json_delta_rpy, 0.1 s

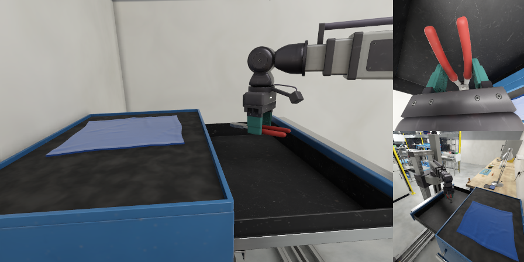R 437 -228 974, 0 0 -100, 68 73 0, 52. Base. Camera 651 382 1156, -5 -96 -29, -100 6 -4

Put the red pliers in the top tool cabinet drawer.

{"arm": {"position": {"x": 0.0, "y": 0.0, "z": -10.3}, "grip": 0.45}}
